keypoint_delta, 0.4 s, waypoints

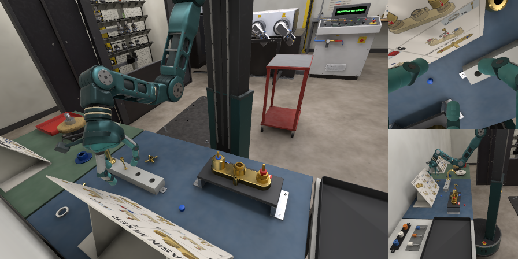R -256 360 392, 0 100 0, 0 0 100, 69, tips 0 -43 153, 37 21 153, -37 21 153. Base. Camera 568, -6 54 84, 99 10 0

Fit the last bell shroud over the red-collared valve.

R503498503500500494500500503t500500500i500500500m499500500 B522500502
